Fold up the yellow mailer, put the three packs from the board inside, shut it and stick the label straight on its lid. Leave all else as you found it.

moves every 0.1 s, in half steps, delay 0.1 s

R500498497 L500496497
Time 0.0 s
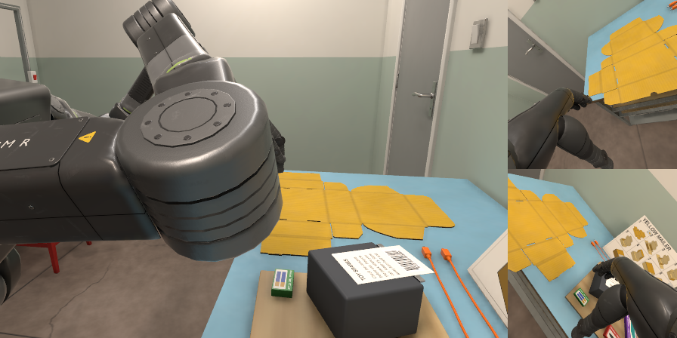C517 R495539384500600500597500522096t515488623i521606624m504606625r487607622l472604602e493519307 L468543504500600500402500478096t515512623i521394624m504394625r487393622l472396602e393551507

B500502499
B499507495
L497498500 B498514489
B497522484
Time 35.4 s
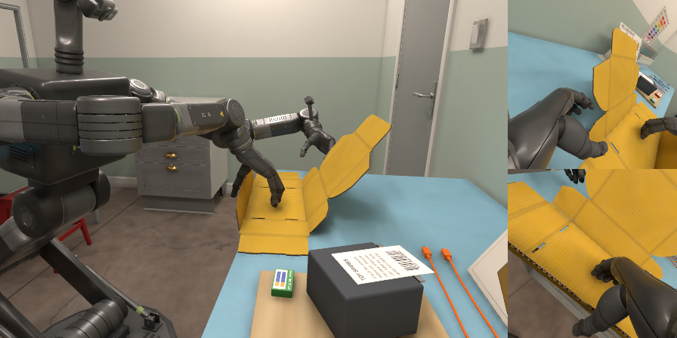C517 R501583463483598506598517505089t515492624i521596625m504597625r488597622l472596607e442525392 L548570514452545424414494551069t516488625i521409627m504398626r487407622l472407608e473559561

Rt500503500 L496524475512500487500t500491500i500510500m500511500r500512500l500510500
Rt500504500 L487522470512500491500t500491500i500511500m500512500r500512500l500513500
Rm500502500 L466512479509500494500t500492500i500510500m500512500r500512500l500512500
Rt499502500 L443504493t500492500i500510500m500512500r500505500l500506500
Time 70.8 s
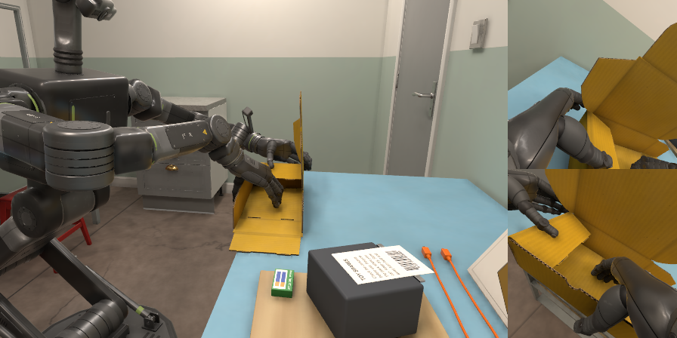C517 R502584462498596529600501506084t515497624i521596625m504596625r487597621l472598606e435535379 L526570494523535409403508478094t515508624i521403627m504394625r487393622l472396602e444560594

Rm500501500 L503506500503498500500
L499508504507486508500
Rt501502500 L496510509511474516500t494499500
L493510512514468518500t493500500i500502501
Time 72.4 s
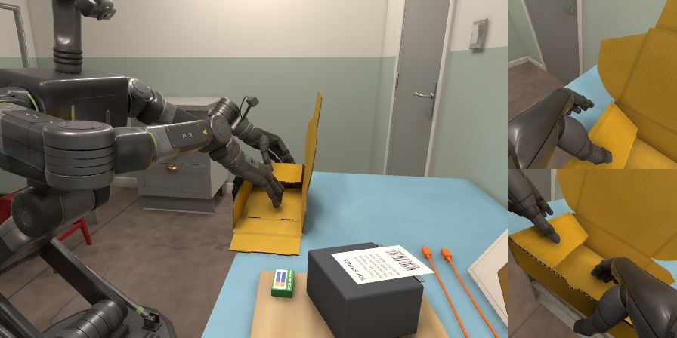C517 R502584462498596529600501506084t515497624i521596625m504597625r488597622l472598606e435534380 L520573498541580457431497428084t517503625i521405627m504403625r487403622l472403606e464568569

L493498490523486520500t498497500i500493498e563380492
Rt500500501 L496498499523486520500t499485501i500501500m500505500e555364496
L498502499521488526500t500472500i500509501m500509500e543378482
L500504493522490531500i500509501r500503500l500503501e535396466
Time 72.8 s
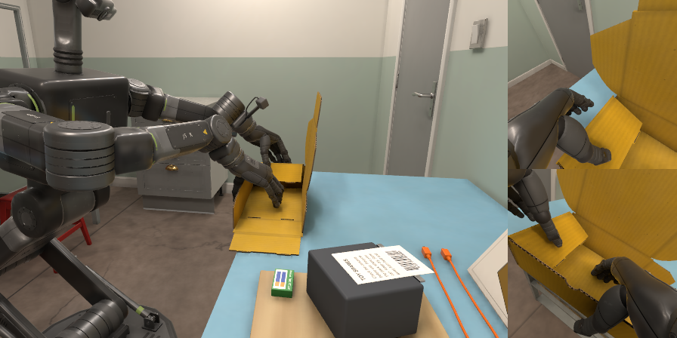C517 R502584462498596529600501506085t515497624i521596625m504597625r488596621l472598606e435535380 L518573497532591474439499421079t517499625i521405627m504406625r487405622l472404607e476549564

Rm500499500 L501502488523492532500t500469495i500511499m500509499r500505500l500504502e530410453
Rt500502500 L501502488525494534500t497515499i500495497m500496500r500503500l500502501e525422446
L501504488523494532500t496524498i501491496e520434443
R494520501501500508500 L501508488520492530500t496522499i501496498m500500501r500506500l500503501e516446445
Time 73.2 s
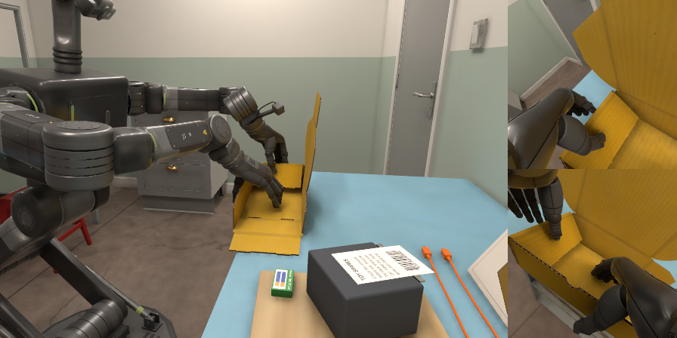C517 R502584462498596530600501506085t515497625i521596625m504596625r488597621l472598606e435535380 L517574496514599490444500417046t518477625i520419628m504415625r487409622l472407608e482530556

Rt499501500 L498512486511490518500t497508498i500502499m500505500e511470456
L496514489504488508500t499499500i500501500m500503500r500502500e506490472
L496516495t501489501i500504500m500505500r500505500l501506500e502496487
Rr497495502 L502518501t501486501i500508500m500509500r500509500l501510500e501496496
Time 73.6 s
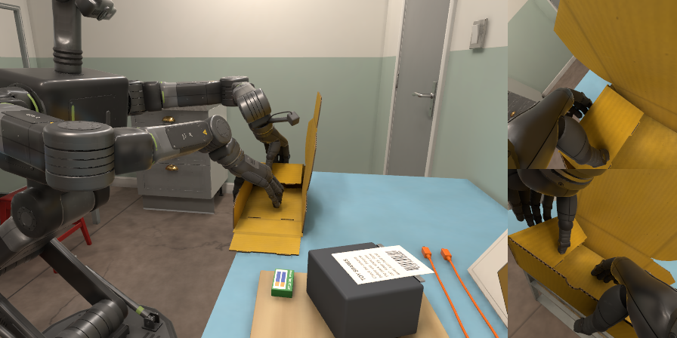C517 R502584462498596529600500506083t515498624i521596625m504596625r488596621l472598606e435534380 L517576494500600500449500414070t514500623i521414626m504415625r487414622l472410609e484523547

L505516506t501499501i500511500m500512500r500512500l500512500e500494500
Rt499500500 L508514509i500512500m500512500r500512500l500512500e499492504
Rt500499500r498496501 L509512512t501504500i500512500m500511500r500511500l500511500e498490506
R493520500 L506512512t501490499i500501499m500499499r500502500l500502500e498490506
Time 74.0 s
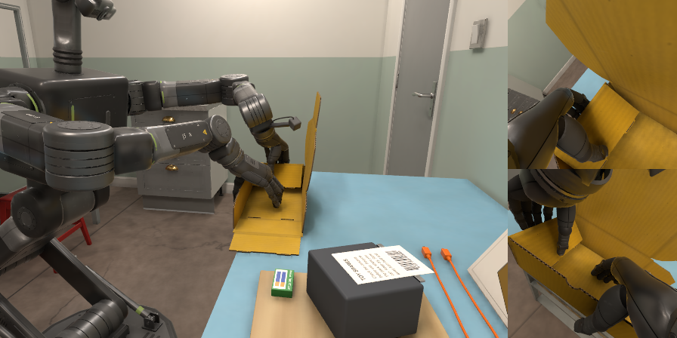C517 R502584462498596529600500506083t515498624i521596625m504596625r487596622l472598606e435535380 L517579495500600500451500413055t514494625i521424626m504425626r487425622l473422609e484522547

L505506514t501488500e498488506
Rt500501500 L505504514t501485500i500499500m500498500r500500499l499500500e498488506
L504498508i500502500r500503500l500503500e498486503
L502496504t500490500i500503500m500503500l500504500e498484499
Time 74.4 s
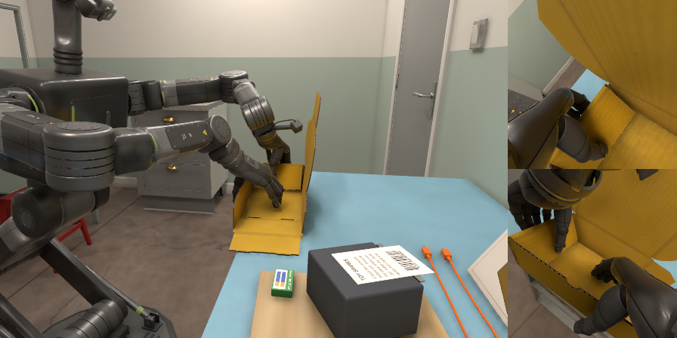C517 R502584462498596529600500506084t515497624i521596625m504596625r488597621l472598606e435535379 L519581497500600500451500413048t515490624i521428625m504427625r487430622l472427609e484520548

L500494503t500491499i500504499m500504499r500504500l501504500e499484494
L499494502t500491499i500504500m500504500r500504500l500504500e499484494
Rt501500501 Lt500490499i500504500m500504500r500504500l500503500e498482496
L500492500t500489499i500504500m500504500r500503500l500503500
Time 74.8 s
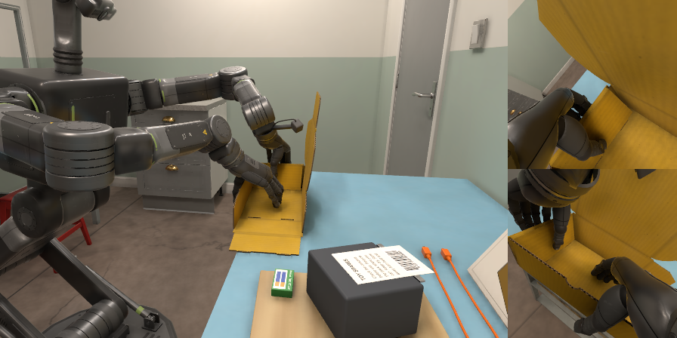C517 R502584462498596529600500506084t515497624i521596625m504596625r488597621l472598606e435535379 L519581497500600500451500413037t516484624i521433625m504432625r487435622l473433609e483516548

L499492502t500488498i500505499m500504499r500503500l500503500e498482496
Rt500502500r497496502 L500492503t500487498i500505499m500504499r500503500l500504500e498482496
Lt500486498i500505499m500504500r500503500
L500496503t500486497i500505499m500504499r500503500l500503500
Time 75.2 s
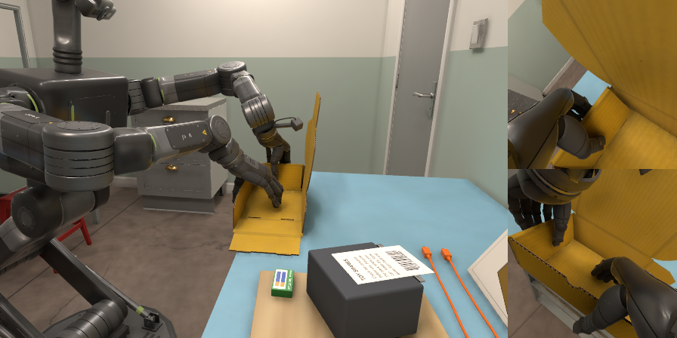C517 R502584462498596530600500506085t516496625i521596625m504596625r488597622l472598606e435535379 L519579497500600500451500413026t517479624i521438624m504437624r487439622l472437609e483513547

Lt500484496i500505499m500504499r500503500l500503500
Lt500483496i499505499m500504499r500503500l500503500
Lt500482496i499506499
Rr497496501 Lt500481495i500507498m500503500r500502500l500502500
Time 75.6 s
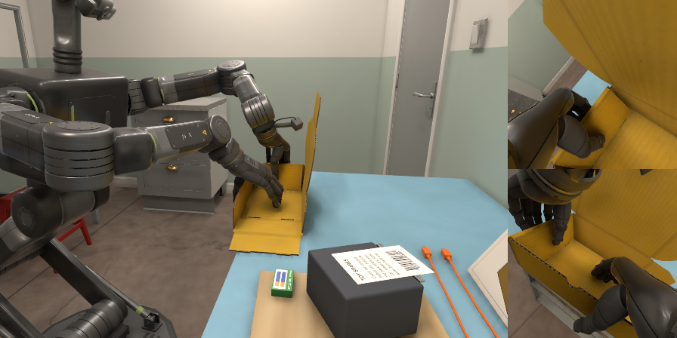C517 R502584462498596530600500506083t516498625i521596625m504596625r488597622l472598606e435535379 L519579497500600500451499413021t517477624i521441624m504441623r487442622l472440609e483513547

Rt499501500 Lt500479495i500508498m500503500r500502500l500502500
Rt499500499 Lt500477494i500509497m501503500r500502500l500502500
Lt500476493i499510496m501503499r500502500l500502500
L502496504t500475492i499511496
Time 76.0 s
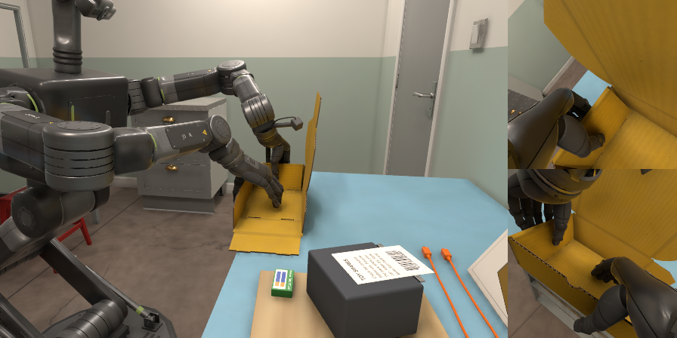C517 R502584462498596529600500506083t515498625i521596625m504596625r488597622l472598606e435535380 L519579497500600499451499413018t517476624i521442625m504445623r487445622l472443609e483512547

Rr497496501 L502494504t500474492i499512496
Rt500499501 L501490506t501474492m500502500
L501488506t501471491i500515495m500504499r500503500l500502500
Lt501471490i500517494m500505499l500503500
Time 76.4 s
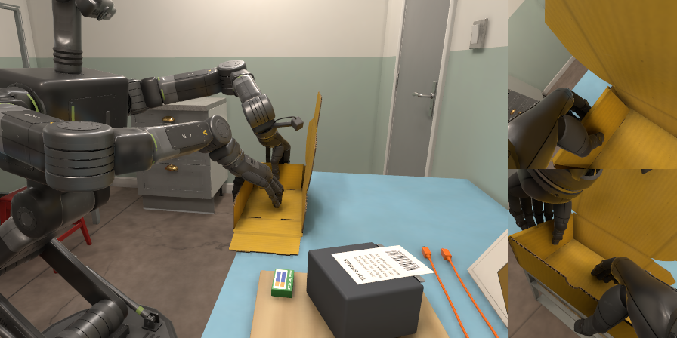C517 R502584462498596530600500507084t515497624i521596625m504596625r488597621l472598606e435535380 L519579497500600500451499413014t517474624i520442625m505447623r487446622l472445609e483512547

Rt500501500 Lt501471490i499518493m500506498r500504500l501503500
L499490502t501471489i498520492m500507498l501503500
Rt500502500 Lt501475490i499520492m500507498r500503500l500503500
Lt501473489i501520491m500507497l500503500
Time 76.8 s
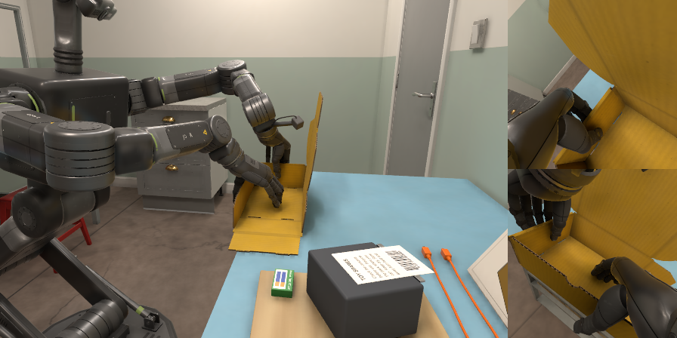C517 R502585463498596529600500507084t515497624i521596625m504596625r488597621l472598606e435535379 L519579498500600500451500413003t517466623i518446625m504450623r487450622l473448609e483512548

Lt501471487i502521490m500508496r500502500
Lt500469487i500522490m501508496
Li499521491
Rm500501500 Lt499472489i500519492m501506497
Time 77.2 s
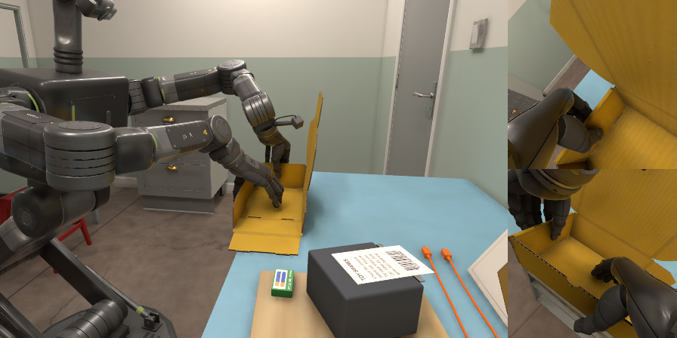C517 R502584463498596529600500506083t515498624i521596625m504596625r488597621l472598606e435535379 L519578498500600500451500413003t518467624i520447625m503452623r487452622l472451609e483512548

L498496499t498476490i499517492m500506497
L500502497t497478492i500516493m500505497
Rt500499500 L500508497t497480493i501517493
L500514497t497481494i500515494m500505498
L500520497t496481493i497514494m500504498
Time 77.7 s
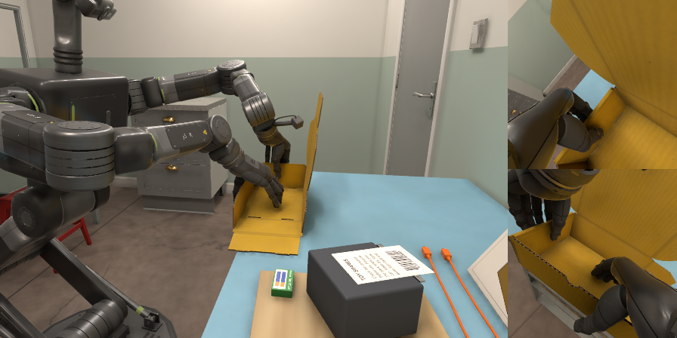C517 R502584463498596529600500506084t515498624i521596625m504597625r487597621l472598606e435535380 L519578498500600500451500413003t518467624i521446626m504452624r487453622l472451609e483512548

Rr498494502 L501526496t495481493m500502499
L498532496t495482494
Rt500501500r498493502 L497534498t496483494m501504498
L498532499
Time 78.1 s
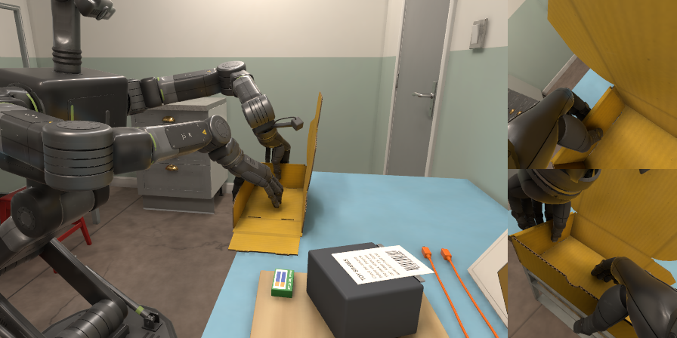C517 R502584463498596529600500507085t515497624i521596625m504597625r487598622l472598606e435535380 L519580498501600499451500413003t517467624i519446626m504451624r487453622l472451609e483513547

Lt496484495
Rr498493501
Lt496484495
Rr498492501
Lt496484495m500503499
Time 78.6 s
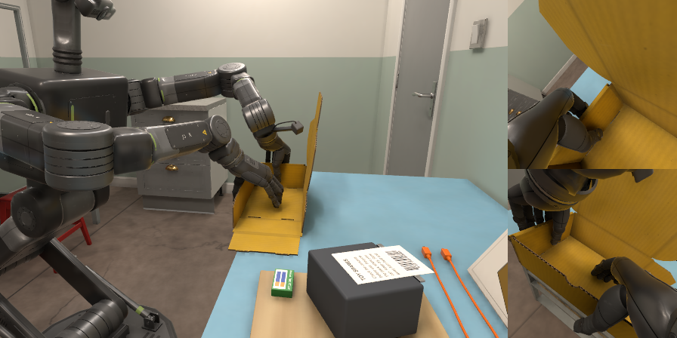C517 R502585463498596529600500506084t515497624i521596625m504597625r488598621l472598606e435535380 L520582498501600500451500413004t517467624i519447626m504451624r487453622l472451609e483515547

Rm500499500 L497518498t496485496i501513495
L497520498t496486496
L496522499t496487496
Rr498492502 L495522496i499512495
L495522496m500502499
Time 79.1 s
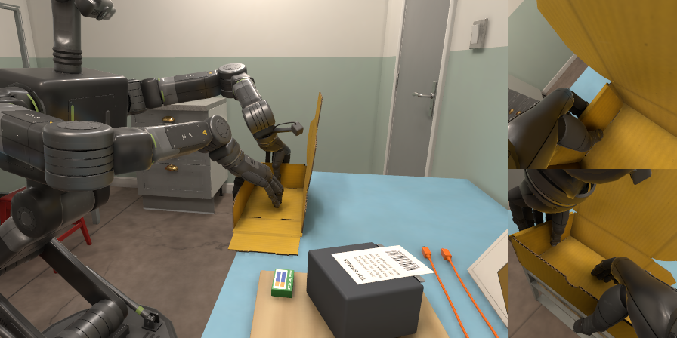C517 R502585463498596529600500506084t515497624i521596625m504596625r488598621l472598606e435535380 L520583498501600500452500413004t516468625i522446626m504452624r487453622l472451609e483515547

hold
Rr498491502 Lt496487496
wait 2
L497510498
L495506496t497490497i498509496m500501499
L495504496t499497499i499503499m500501500
Rr497491501 L495502496t500501500i501500500m500499500r500499500l500499500
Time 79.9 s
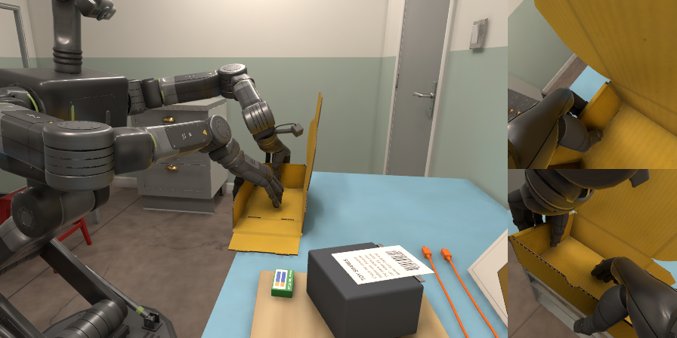C517 R502584463498596529600500506084t515497624i521596625m504596625r488597622l472598606e435535380 L519583498501600500452500413005t516468625i522446626m504451624r487453622l472451609e483515547

L497500498t500502500i501499500m500499500r500498500l500498500
L497498498t500502500i500499500m500498500r500497500l500497500
Lt499502500i500498500m500498500r500497500l500497500
Lt499505500i500494499m500493500r500493500l500493500
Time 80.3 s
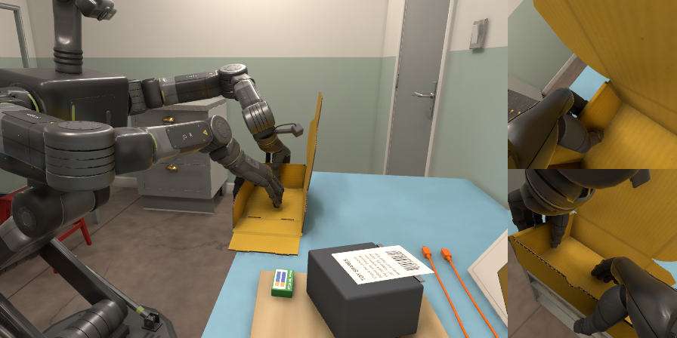C517 R502585463498596529600500507084t515497624i521596625m504596625r487597621l472598606e435535379 L519583498500600500451500413010t517471625i522443626m504449624r487451622l473449609e483515547

Lt499509500i500487499m500487500r500487500l500484500
L498498499t499505500i499488499m500486501r500483501l500486500
Lt500501500i499494500m500490501r500488500l500492500
Lt500497500i499500500l500494500
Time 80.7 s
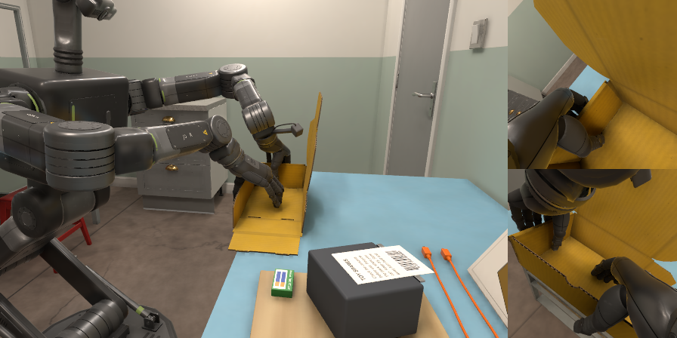C517 R502584463498596529600500507084t515497624i521596625m504596625r487597621l472598606e435535379 L519583498500600500451500413029t515478625i522432625m504437625r487438622l472435609e483515547

Rr498492502 Lr500498499l500496500
hold
hold
L497498500
hold
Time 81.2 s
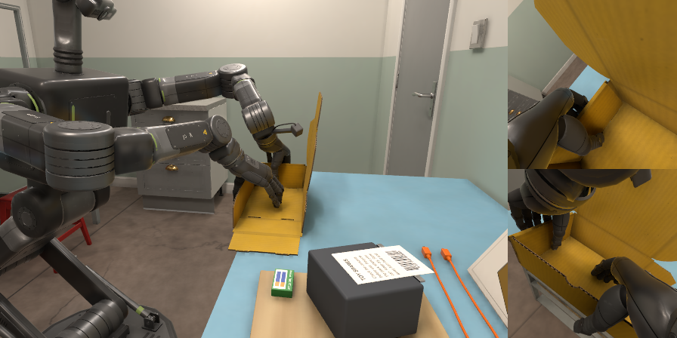C517 R502584463498596529600500507084t515497624i521596625m504596625r487597622l472598606e435535379 L519583498500600500451500413028t515475625i521432625m504432625r487431621l472429609e483515547

hold
hold
L504460498e497478498
L510424497500502500500e491448496
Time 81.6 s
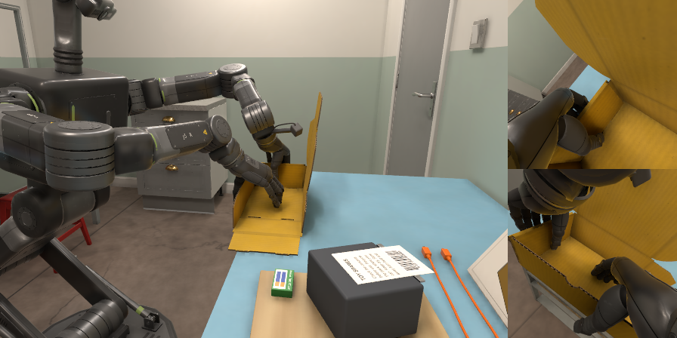C517 R502584463498596529600500507084t515497624i521596625m504596625r487597622l472598606e435535379 L519583498500600500451500413028t515475625i521432625m504432625r487431621l472429609e483515547

L512408501e486434499
Rr498492501 L510422507500504500500e485448506
L507454518e490476513
L505486524e493492520
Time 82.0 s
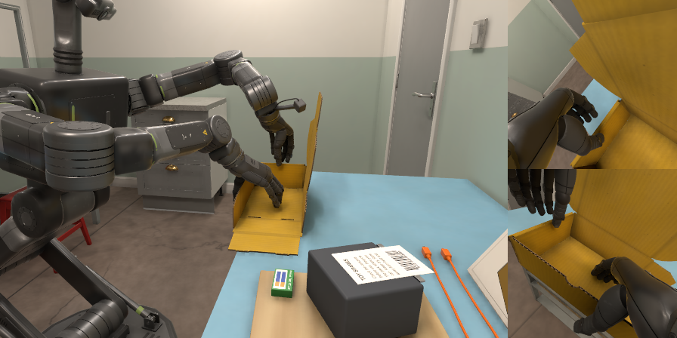C517 R502584462498596529600500507084t515497624i521596625m504596625r488597622l472598606e435535379 L521567498500600499449500414028t515475625i521432625m504432625r487431621l472429609e481505548

L501506518e498504513
L500512510
L499514502
Rt499501500 L497516500
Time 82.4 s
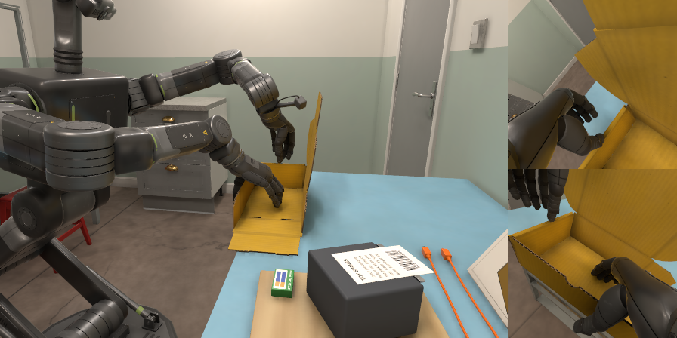C517 R502585463498596529600500507084t515497624i521596625m504596625r488597621l472598606e435535380 L522567502500600499449499414029t515475625i521432625m504432625r487431621l472429609e480504551

L497518500
hold
Rm500501500
hold
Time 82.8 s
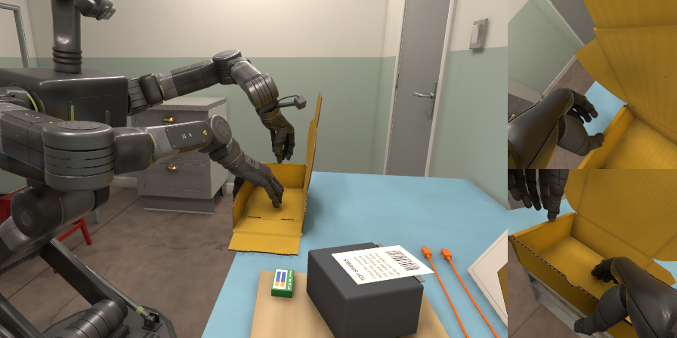C517 R502585462498596530600500507083t515498624i521596625m504596625r488597621l472598606e435535380 L522567501500600498449499414028t515474624i521432625m504432625r487431621l472429609e480504551

hold
Rt501500500r498491502 L499516502t499500500
R493510500t501495500i500505501m500505500r497495502l500503498
R492492501t501493500m500507500r497498503l500504498 L499514502
R493472500t500496500m500503500r497497502l500503499e503476500 L498512503
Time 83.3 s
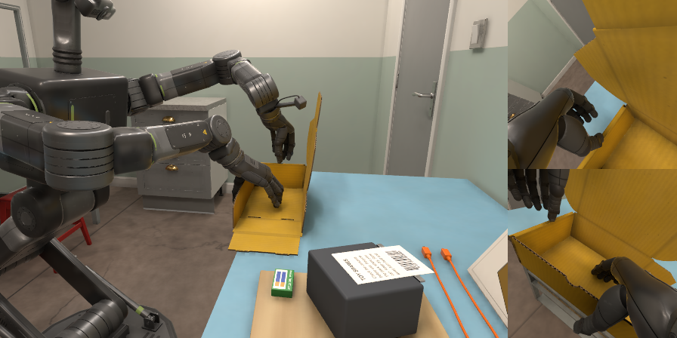C517 R502584462497596529600501507087t515496624i521598625m504598625r488598622l472598606e435535380 L522567501500600498449498414028t515475624i521432625m504432625r487431621l472429609e480505552

R497450500t500496499i500504499m500504500r498501502l499505497e501466498
R499430502t499500500i499501500m500501500r501504499l500502499e501458498 L495500504t501507500i500494500m500494500r500494500l500494500
R499418502m500500499r502505498l501499500e502456501 L493480502t501509500i500493500m500492500r500492500l500492500
R499412502t500504501i500496501m500496500r502502498l501499501e500454503 L494464498503504500500i500496500m500495500r500495500l500495500
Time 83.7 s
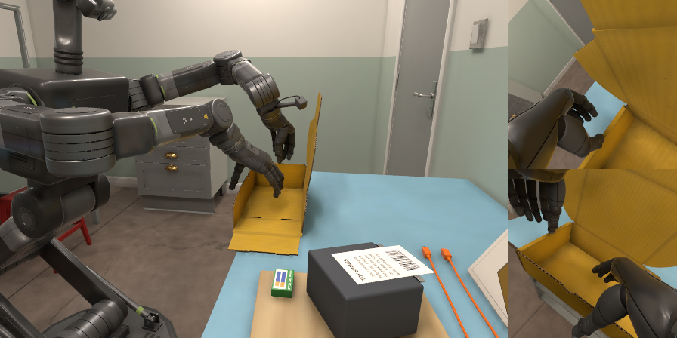C517 R501576462495595530600504506096t515490624i521603625m504604625r485599624l472602603e435529379 L522567501500600499449499414031t515476624i521430625m504431625r487430621l472428609e480504552

R497404500t500510502i500497501m500498500r501500499l500498501e499452504 L494458491501512498500t500507500i500493500m500493500r500493500l500494500
R500422480504498498500t500502500i500499500m500497500r501500499l500502499e488468486 L491474486500522497500l500495500
R506452442510494493500t500502499i500497499m500495500r500496500l500499500e466502452 L492490481498532499500
R512476407516490489500t500501499i500493499m500495500r500495500l500495502e445526427 L493498480498540499500t500502500i500497500m500497500r500497500l500497500
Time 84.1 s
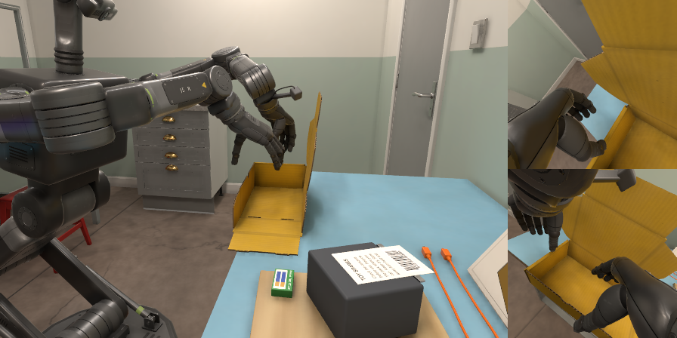C517 R501559462495595531600503507088t515498625i521600626m504600625r487600622l472601604e434520379 L521561501500600499443500418050t515486624i521421625m504421625r487420621l472419610e478501553

R513484392520488487500t500503500i500494499m500495500r500495500l500495503e436534425 L494500475498542499500t500503500i500496500m500496500r500496500l500496500
R510482390520488487500t500505500m500495500r500495500l500494503 L491500476496542499500i500497500
R507482393518488486500t500505500i500496500m500495500r500495500l500493503 L491500478496542499500
R509484394520488487500t500509500i500496500m500495500r500491500l500493503 L492502481496542499500t500504500i500496500m500496500r500497500l500497500
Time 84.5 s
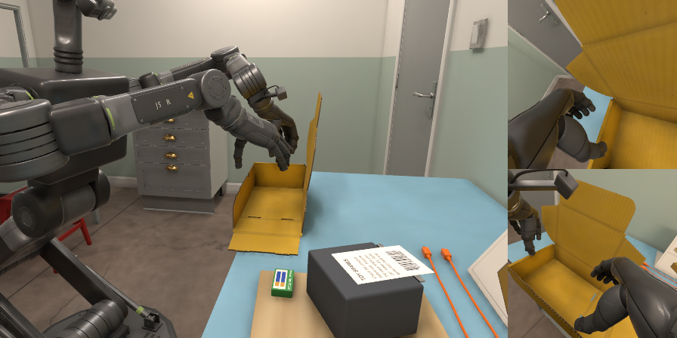C517 R504554440500590543599493515077t515501625i521592626m504593625r487593622l472594607e423525365 L520561495500600497420498440057t515489624i521417625m504417625r487416621l472414609e477501556

R514490398521490488500t500504500i500496500m500495500r500495500l500493501 L491502478497542498500l501498500
R526508405525490494500t500504500i500496500m500495500r500495500l500494501 L491502478496542499500l501498500
R542532417530492500500t500504500i500496500m500495500r500495500l500496500 L493502480497542500500e493504520
R553550425535492506500t500509500i500491500m500495500r500495500l500496500 L493502480497542500500t500504500i500497500m500497500r500496500l500497499e492502521
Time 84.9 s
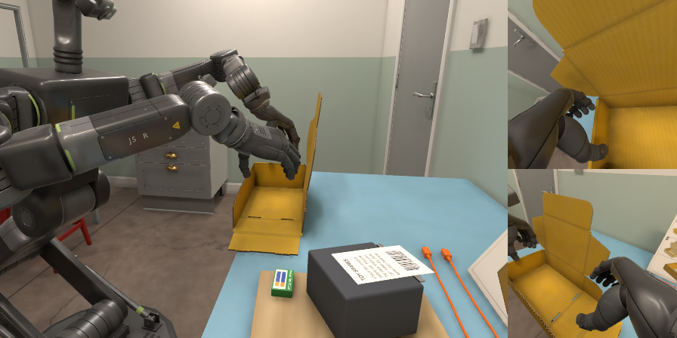C517 R508553421502583556597484520064t515507625i521586626m504586625r487586622l472585609e413534358 L518562491500600495406498466064t515492624i521413625m504413625r487413621l473411609e476503561

R558554429537494507500t500504500i500495500m500495500r500495500l500496500 L493502480497542498500
R555556449535494506500t500504500i500495500m500495500r500495500l500497500 L492500481497542498500
R551562488531496505500t500503500i500497500m500495500 L490500480496540499500
R539556514522496504500t500510499i500494500m500498500 L490500480496540499500t500504500i500496500m500496500r500496500l500497499
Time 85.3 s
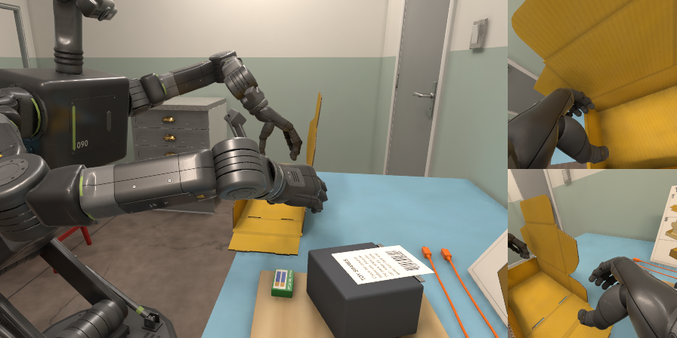C517 R519564409496566575597483520051t515514625i521579626m504580625r487579622l472581609e420546365 L517562487499600494400498494070t515496624i521411625m504411625r487410621l473408608e474504565

R521532516t500501500i500499500m500498500 L492502481496542499500
R504508505t500499500m500499500 L493500480496542499500
L491500478496542499500e494508511
L491500478497540500500t500504500i500497500m500496500r500497500l500497499
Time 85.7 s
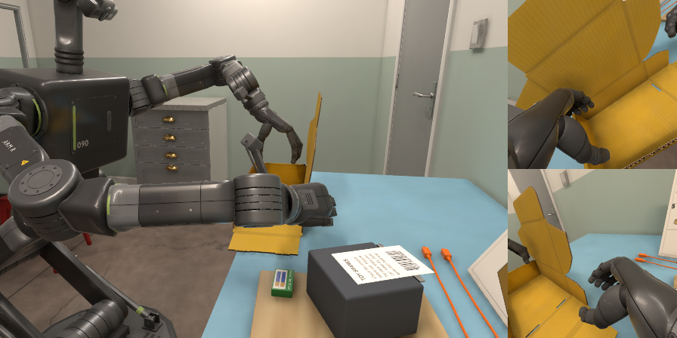C517 R523569412494560579596483521046t515517624i521577626m504577625r487578622l472580609e426550373 L516563482497600492403499523078t515499624i521407625m504407625r487406621l473406607e473507569

L494500478497542498500
L494516481497536498500
L495542486497524500500
L495570494499512502500
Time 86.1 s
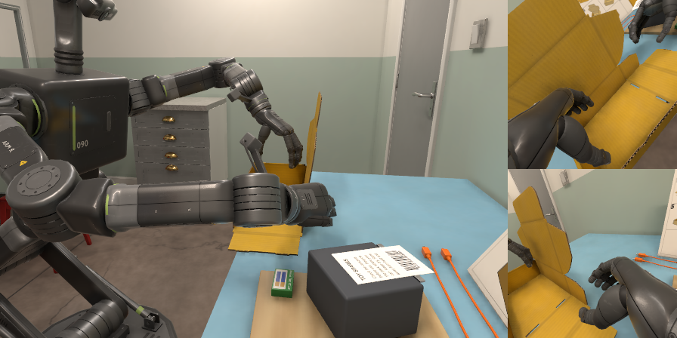C517 R523570412494561579596483520046t515516624i521577626m504577625r487578622l472580609e426550373 L515565478496600491412500548085t514503624i521404626m504403625r487403621l473404607e473509571

L497588498e511536496
L499588502e510534493
L499570502
L499554502
